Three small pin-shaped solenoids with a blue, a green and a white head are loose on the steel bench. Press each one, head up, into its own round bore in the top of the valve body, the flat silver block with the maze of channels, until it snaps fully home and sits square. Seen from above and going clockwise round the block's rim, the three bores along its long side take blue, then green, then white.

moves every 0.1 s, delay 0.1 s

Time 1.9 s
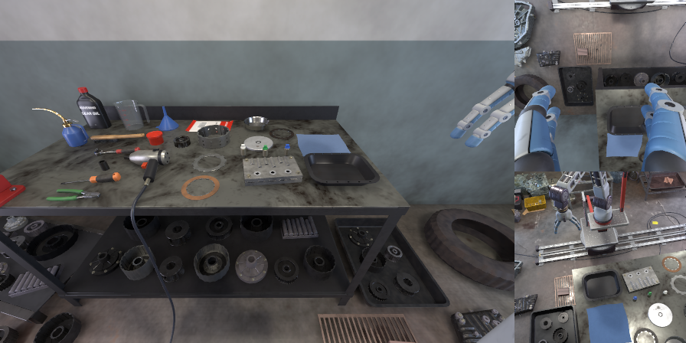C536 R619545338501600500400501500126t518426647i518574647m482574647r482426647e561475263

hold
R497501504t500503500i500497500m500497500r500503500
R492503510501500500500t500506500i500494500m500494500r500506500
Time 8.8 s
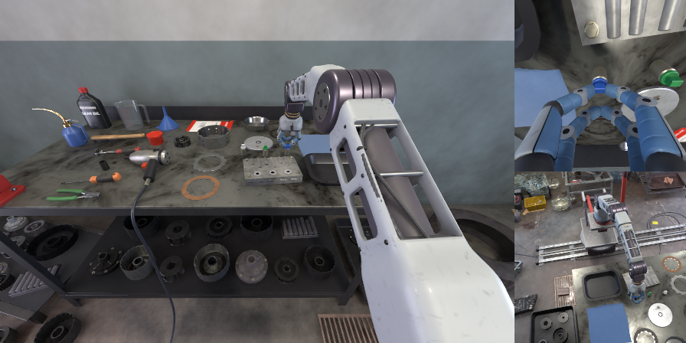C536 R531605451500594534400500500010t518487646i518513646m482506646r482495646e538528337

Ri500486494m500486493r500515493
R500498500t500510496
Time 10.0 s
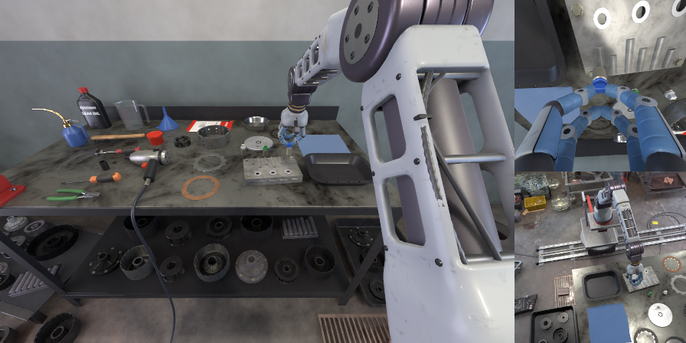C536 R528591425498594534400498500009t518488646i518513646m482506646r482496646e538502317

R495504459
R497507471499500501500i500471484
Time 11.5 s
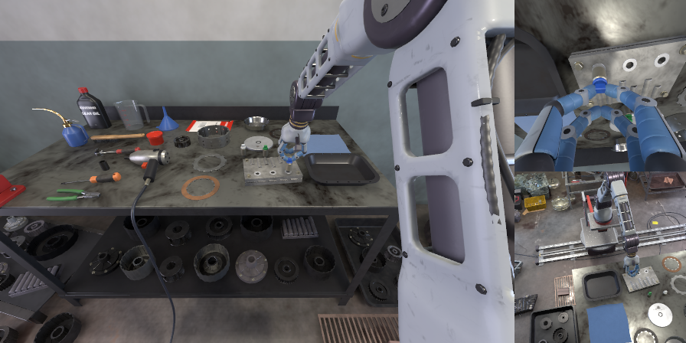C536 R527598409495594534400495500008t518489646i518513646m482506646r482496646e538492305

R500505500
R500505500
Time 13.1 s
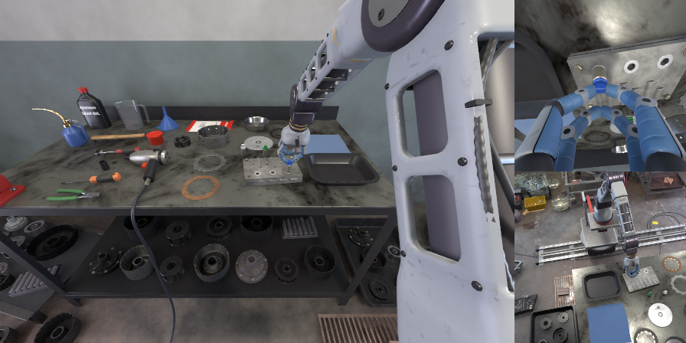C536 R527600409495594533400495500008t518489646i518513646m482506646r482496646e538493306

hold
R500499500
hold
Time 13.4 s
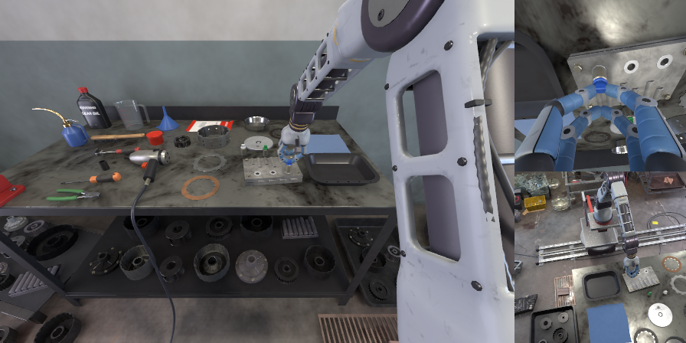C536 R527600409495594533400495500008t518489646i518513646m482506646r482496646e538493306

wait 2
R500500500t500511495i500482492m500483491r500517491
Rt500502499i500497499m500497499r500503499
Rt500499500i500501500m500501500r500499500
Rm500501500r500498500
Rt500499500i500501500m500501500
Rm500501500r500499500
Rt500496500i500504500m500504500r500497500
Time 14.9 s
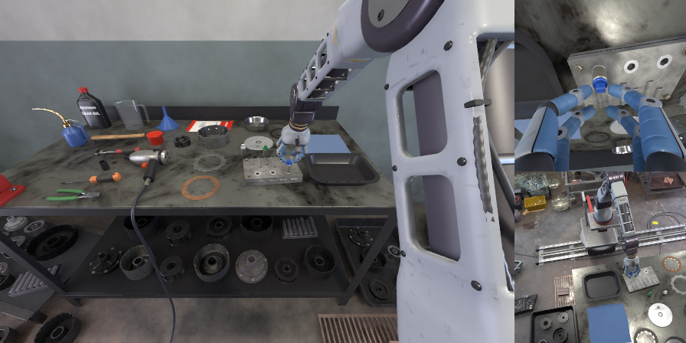C536 R527599409495594533400495500022t518481646i518519647m482517646r482483646e538493307

R496479507501500499500i500502500
R491481516
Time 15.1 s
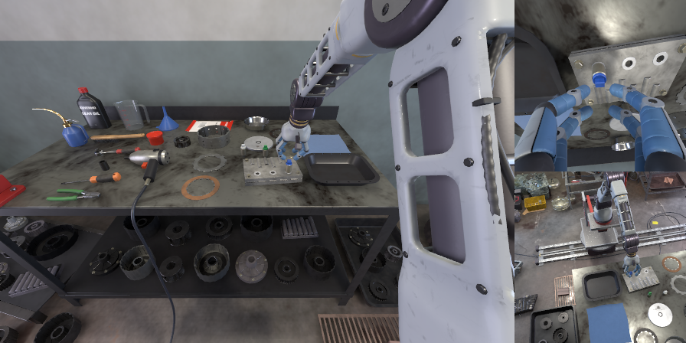C536 R527595409495594534400495500028t518478646i518522647m482521646r482479646e539492305

R484492530501500498500
R479504540
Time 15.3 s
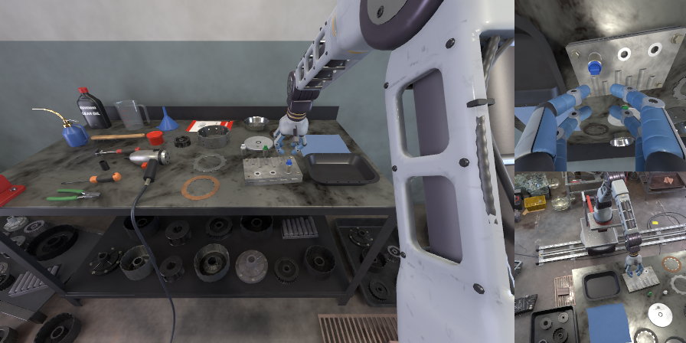C536 R524591414496594534400496500028t518478646i518522647m482522646r482478647e538492306

R476510545501500499500
R476510545501500499500
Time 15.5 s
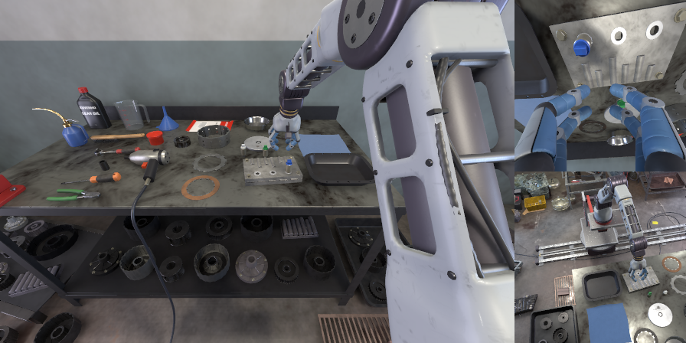C536 R520593422497594534400497500028t518478646i518522647m482522646r482478647e535497312

R475511545502500499500
R477510542502500499500
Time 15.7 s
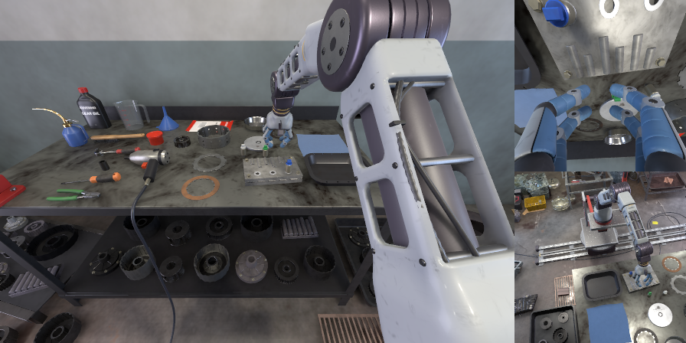C536 R514595432498594535400498500028t518478646i518522647m482522646r482478647e532505319

R481508536502500499500
R484507528501500499500
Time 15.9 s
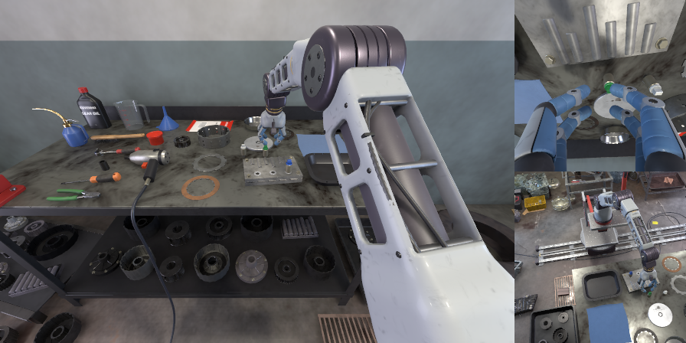C536 R510597441499593536400499500028t518478646i518522647m482522646r482478647e529514326

R489504519
R494503511
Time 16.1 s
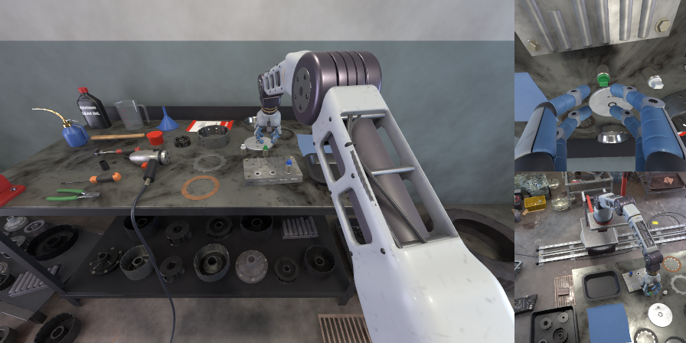C536 R507598446500593536400500500028t518478646i518522647m482522646r482478647e527521331

R498500505501500500500
hold
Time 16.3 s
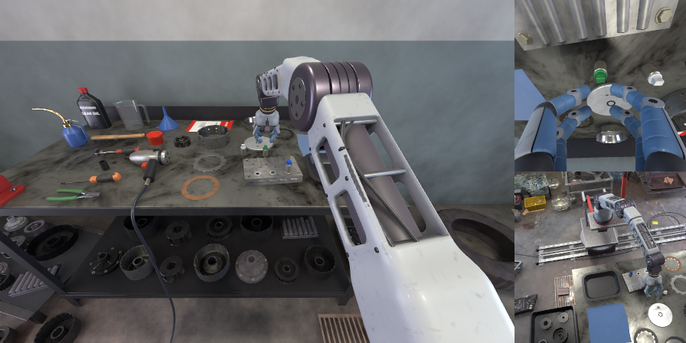C536 R506599448500593536400500500028t518478646i518522647m482522646r482478647e526525333

hold
hold
R500504500i500499500
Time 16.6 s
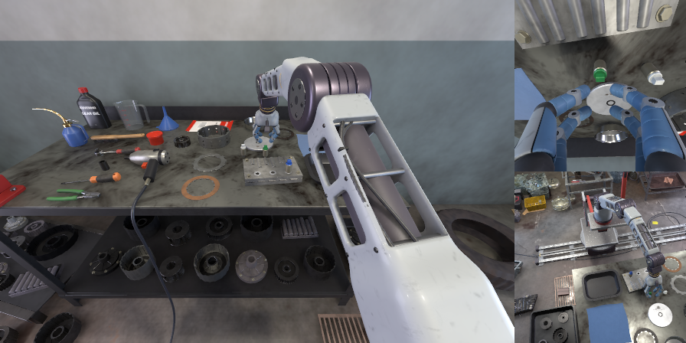C536 R506599448500593537400500500028t518478646i518522647m482522646r482478647e526525333

R500508500t500504499i500493498m500494498r500506498
R500512500t500501500i500498500m500499500r500501500
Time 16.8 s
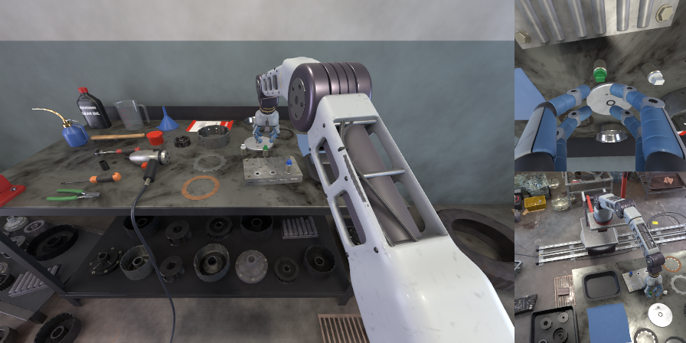C536 R506599448500593537400500500028t518478646i518522647m482522646r482478647e526525334

R500513500t500503499i500495498m500495499r500505499
R500512500t500499501i500502501m500501501r500498501
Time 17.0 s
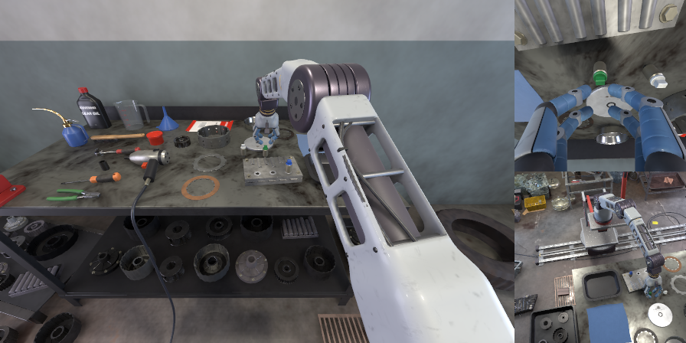C536 R506601448500593537400500500022t518480646i518518646m482519645r482481646e526526334

R500509500m500501501
R500505500
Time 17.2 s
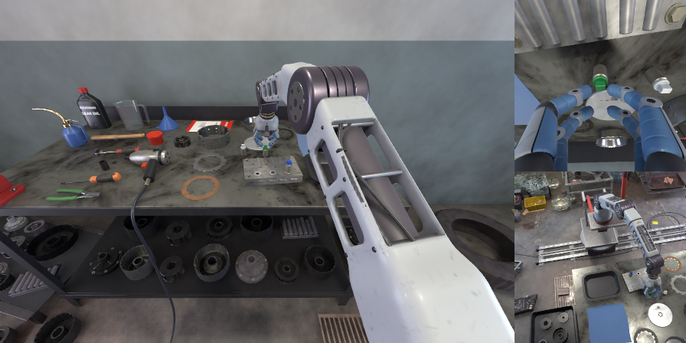C536 R506604448500593537400500500021t518481646i518518646m482518646r482482646e525527334

hold
hold
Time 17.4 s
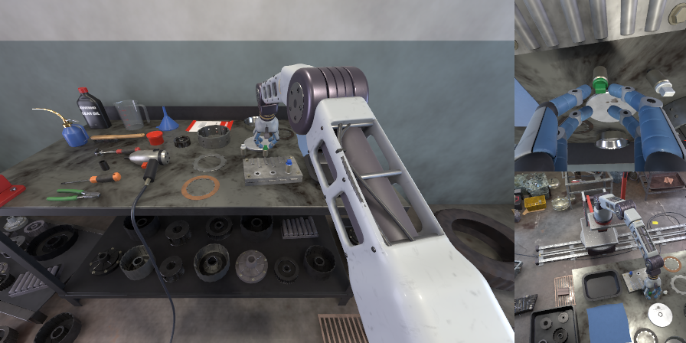C536 R506606448500593537400500500024t518479647i518520647m482520646r482480646e525527334

Rt500504500i500496500m500497500r500503500
Rt500505500i500495500m500495500r500505500
Rt500505500i500494500m500495500
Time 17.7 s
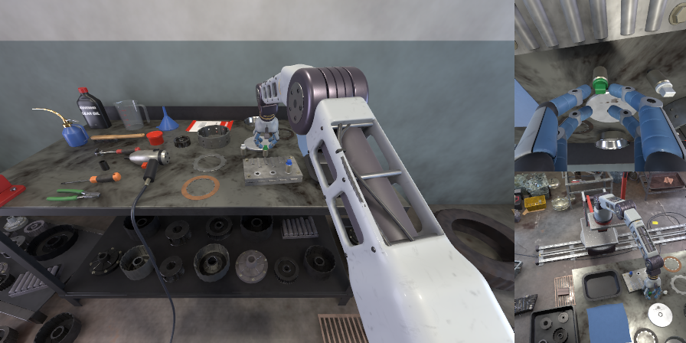C536 R506606448500593537400500500024t518480647i518520647m482520647r482480647e525527334

Rt500505500i500494500m500495500r500505500
Rt500505500i500494500m500495500r500505500
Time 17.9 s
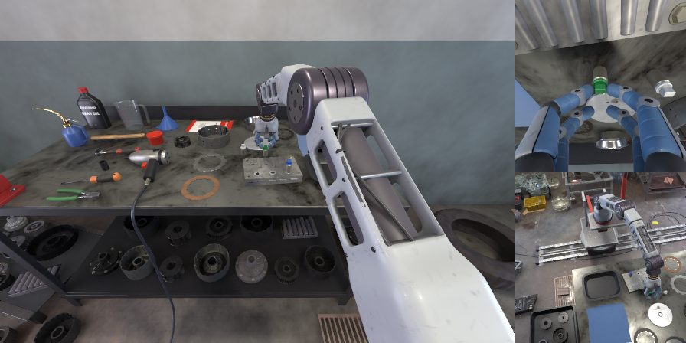C536 R506606448500593537400500500016t518484647i518516647m482516647r482483647e525527334

Rt500501500i500500499m500495500r500505500
Ri500500499m500495500r500505500
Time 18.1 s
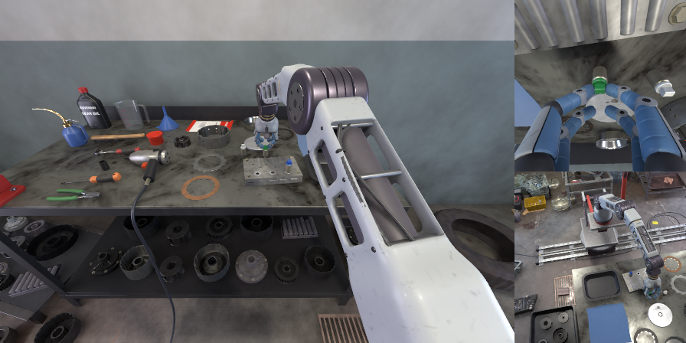C536 R506605448500593537400500500013t518486647i518514647m482514647r482486647e525527334

Rm500495500r500505500
Rm500495500r500505500
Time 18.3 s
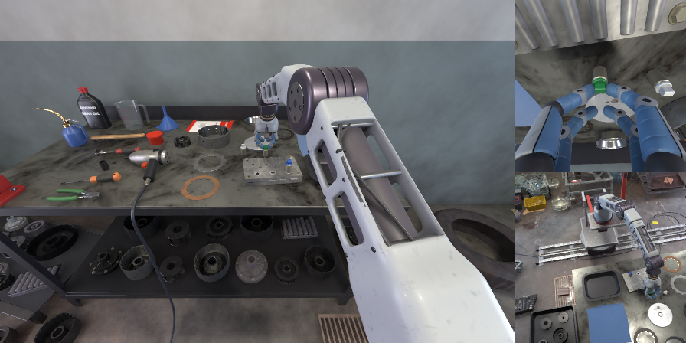C536 R506605448500593537400500500013t518486647i518515647m482511647r482489647e525527334

Rm500495500r500505500
Rt500504498i500495498m500496498r500504498
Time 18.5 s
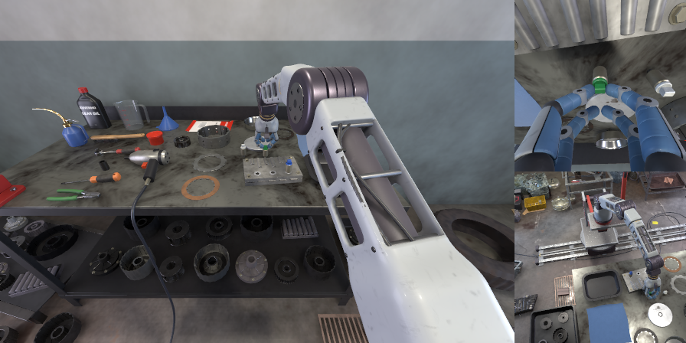C536 R506605448500593537400500500014t518486647i518515647m482508647r482492647e525527334

Rt500507497i500491497m500492496r500507496
Rt500508498i500490497m500492496r500508496
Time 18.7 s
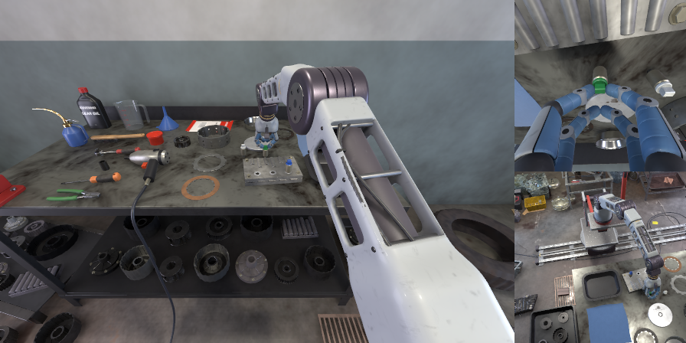C536 R506605448500593537400500500013t518486647i518515647m482507647r482493647e525527334

Rt500508498i500489497m500491496r500509496
Rt500508497i500488495m500490495r500510495
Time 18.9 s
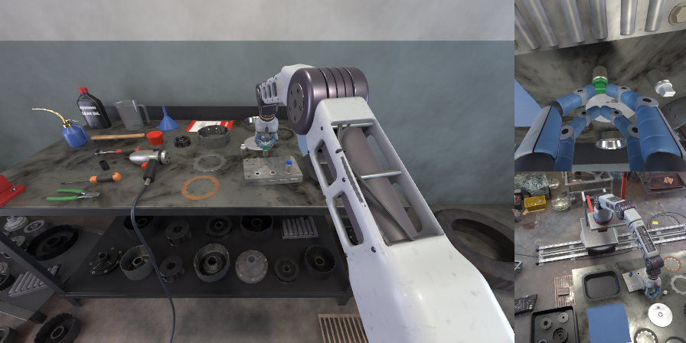C536 R506605448500593537400500500010t518488646i518514646m482506646r482494646e525527334

Rt500509497i500486495m500488495r500512495
Rt500510496i500485494m500488494
